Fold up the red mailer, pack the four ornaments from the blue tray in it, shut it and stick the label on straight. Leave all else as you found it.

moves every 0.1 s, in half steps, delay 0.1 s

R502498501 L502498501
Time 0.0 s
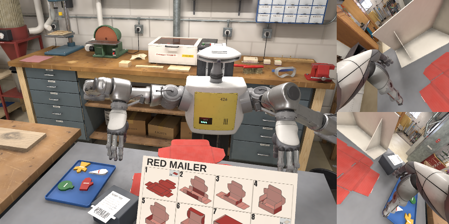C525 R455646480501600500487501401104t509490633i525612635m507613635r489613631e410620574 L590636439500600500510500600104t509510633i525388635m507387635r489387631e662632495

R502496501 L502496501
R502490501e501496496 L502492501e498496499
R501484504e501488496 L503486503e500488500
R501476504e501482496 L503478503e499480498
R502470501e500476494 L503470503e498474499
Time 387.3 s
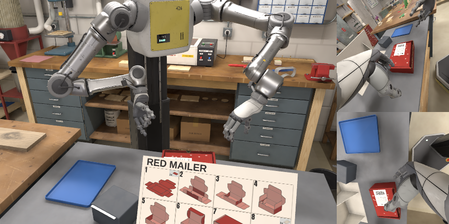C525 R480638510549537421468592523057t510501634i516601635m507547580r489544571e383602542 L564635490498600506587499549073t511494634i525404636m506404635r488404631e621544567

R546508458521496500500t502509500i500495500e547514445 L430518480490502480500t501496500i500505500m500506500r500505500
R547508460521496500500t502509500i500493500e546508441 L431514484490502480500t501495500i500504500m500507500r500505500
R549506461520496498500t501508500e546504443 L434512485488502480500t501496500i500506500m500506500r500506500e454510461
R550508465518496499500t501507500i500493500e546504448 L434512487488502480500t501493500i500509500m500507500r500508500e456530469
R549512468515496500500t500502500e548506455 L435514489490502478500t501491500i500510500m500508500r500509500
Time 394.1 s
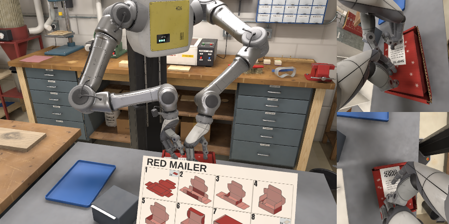C525 R509652478548566442460575553020t514525634i516576635m507547581r489543572e416606511 L530657478535593489584474548022t515469634i525431635m506430635r489430631e591557546

R461500503
R464504504
R478510502e482498511
R494516502e499506511
R503518503
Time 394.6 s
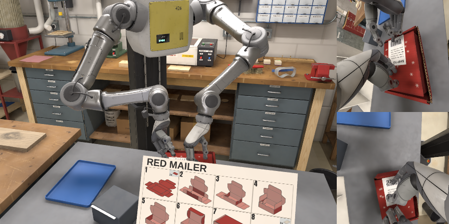C525 R500654478548566442460575553020t514525634i516576635m507547581r489543572e407603514 L530657478535593489584474548022t515469634i525432636m506430635r489430631e591557546

R503518503
R501510504 Li500495501
Ri500504501
R502494501i499506501
R502484501i499507501
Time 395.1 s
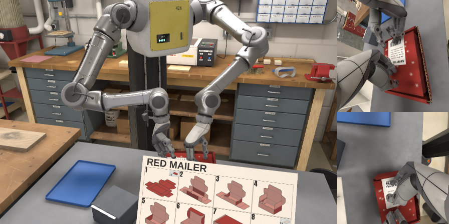C525 R501657479547566442460575553017t514525634i517571634m507547581r489543572e407604515 L530657478535593489584474548022t515469634i525431636m506430635r489430631e591557546

R502480501i499506501
R502480501i500501500 Li501494501
R501486502i500498500
hold
R502498501
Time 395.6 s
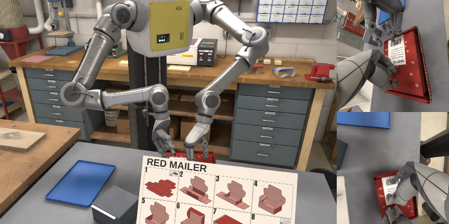C525 R501652479547566442460575553020t514525634i516577636m507547581r489543572e407603513 L531657478535593489584474548022t515469634i525431635m506430635r489430631e591557546

hold
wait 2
R495462504 L507490504
R487430506t500498500i500502500e491482484 L507472504
R480438510498500499500t499495500i500505500 L512446507i500499500
R477464515495500497500t500498500i500501500 L520428513t500502500i500501499m500498500r500498500
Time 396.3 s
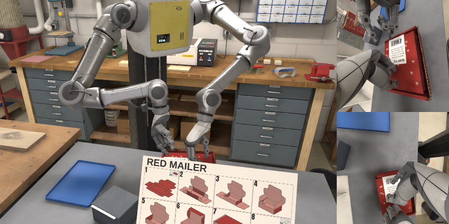C525 R500645479548566442460575553021t514525634i516577636m507547581r489543572e406601512 L532654478536593489584473548024t515469634i525426636m506430635r489430631e592555546

R473476516495500497500t500497500i500503500 L527434515t500503500m500497500r500497500
R473478514495500497500i500501500 L531454514t500502500i500501499m500498500r500498500
R474478511495500497500t499495500i500505500 L535472515t499504500i500497500m500496500r500496500
R477480513495500497500t500499500i500501500 L538484516t500502500i500499500m500498500r500498500
R475482513495500495500t500497500i500504500 L536488519t499504500i500496500m500496500r500496500e525478514
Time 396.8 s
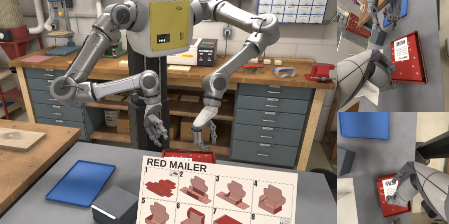C525 R493637482550563440462578550028t514520634i516582636m507547581r489543572e398597514 L539640481536593489584473548029t515472634i525427635m506427635r488426632e601544549

R473482514495500495500t500499500i500501500 L536486519t500501500i500499500m500499500r500499500
R475478513495500495500t499495500i500504500e476502532 L536486519t499504500i500496500m500496500r500496500
R480476510495500495500t500499500i500501500e513576598 L536488519t500501500i500499500m500499500r500499500
R483480507495498495500t500496500i500504500e570636661 L533488516t499504500i500496500m500496500r500496500
R479484506494502500500t499494500i500506500e624644683 L529488515t499507500i500493500m500493500r500494500
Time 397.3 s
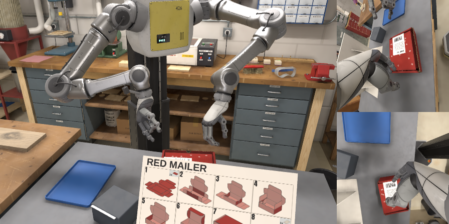C525 R486632484553557438466582546035t513516634i516586636m507547581r489543572e392601526 L549637485536593489584473548038t514476634i525422635m507422635r488422632e609539554

R477490508496504501500t499491500i500509500e649612662 L527490513t500501500i499500500m500499500r500500499
R484498511t499490500i500510500e610562602 L530490512t500501500i500499500m500499500r500499500
Rt498489500i500511500e550522538 L531488514t500501500r500499500
Rt498489500i500511500 L533484514t499505500i500495500m500495500r500494500
Rt499492500i500508500 L535486515t500501500i500499500m500499500r500499500
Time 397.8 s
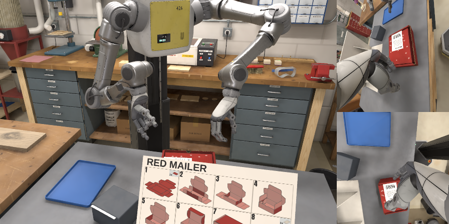C525 R482630485554556437467583545054t511503634i516599636m507547581r489543572e417625559 L557634488536593489584473548045t514480634i525419635m507419635r488418631e614535558

L536486517t500502500i500497500m500497500r500498500
L534486518t499505500i500495500m500495500r500495500
L522490512t499508500i500491500m500491500r500491500
Lt498510499i500490500m500490500r500490500
Lt498511499i500490500m500490500r500490500
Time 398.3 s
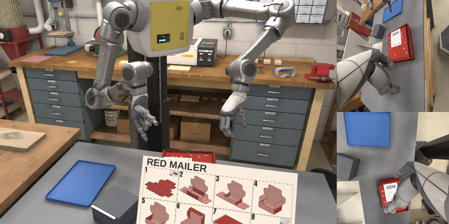C525 R482630485553556436467583545066t510495634i516607636m507547581r489543572e417625559 L566631492536593489584473548060t512487634i525411635m507411635r488410631e620531564

Lt498511500i500490500m500490500r500490500
Lt498511500i500489500m500489500r500489500
Lt499508500m500492500
hold
hold
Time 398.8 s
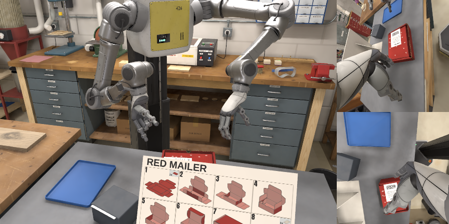C525 R482630485553556436467583545066t510495634i516607636m507547581r489543572e417625559 L566631492536593489584473548094t510504634i525394636m507394635r488394632e620531564

L499500502
hold
hold
hold
hold
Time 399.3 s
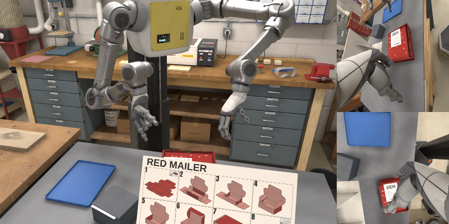C525 R482630485553556436467583545066t510495634i516607636m507547581r489543572e417625559 L566631492536593489584473548096t509505634i525393635m507393635r488393631e620531564

hold
hold
hold
hold
hold
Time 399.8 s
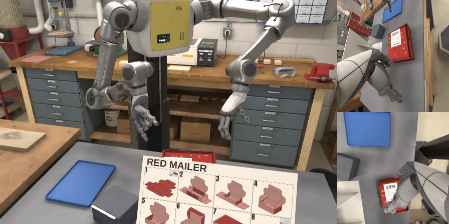C525 R482630485553556436467583545066t510495634i516607636m507547581r489543572e417625559 L566631492536593489584473548096t509505634i525393635m507393635r488393631e620531564

done
